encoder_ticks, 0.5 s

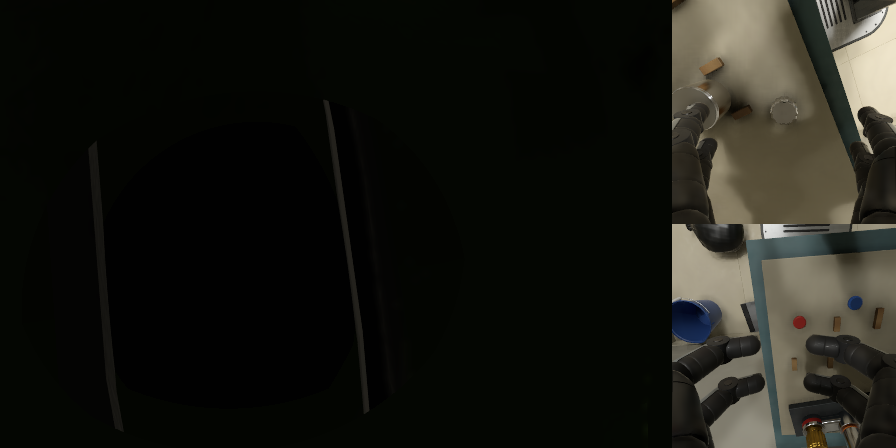R joints -15 -43 85 75 111 158 36, 382 -119 138, 0 0 -100, 0 100 0, 35, tips 19 -26 131, 18 25 131, -18 24 130, -18 -25 131. L joints -1 -67 90 79 45 -126 21, 330 191 78, 0 0 -100, -91 42 0, 126, tips 19 74 147, 18 -74 147, -18 -73 147, -18 74 147. Torso joints 785. Base. Camera -35 187 336, 89 -21 -41, -24 -97 -3
1883,1555,3010,2904,3314,3846,2454,35,19,-26,131,18,25,131,-18,24,130,-18,-25,131,2032,1283,3070,2943,2559,609,2290,126,19,74,147,18,-74,147,-18,-73,147,-18,74,147,785,0,0,2048

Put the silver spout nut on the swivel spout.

1883,1555,3010,2904,3314,3846,2454,35,19,-26,131,18,25,131,-18,24,130,-18,-25,131,2031,1293,3050,2941,2546,629,2279,98,19,58,146,18,-55,146,-18,-55,146,-18,55,146,785,0,0,2048
